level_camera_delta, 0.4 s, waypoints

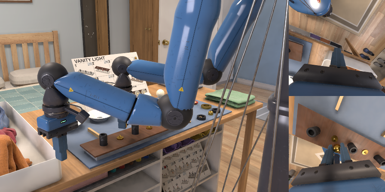R -79 423 968, 0 100 0, 25 0 97, 24. L -231 390 674, 0 100 0, -61 0 -79, 0. Base. Camera 1319, 0 31 95, 100 0 0

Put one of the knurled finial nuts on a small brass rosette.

R497519495500491500476 L500500500 B500500500
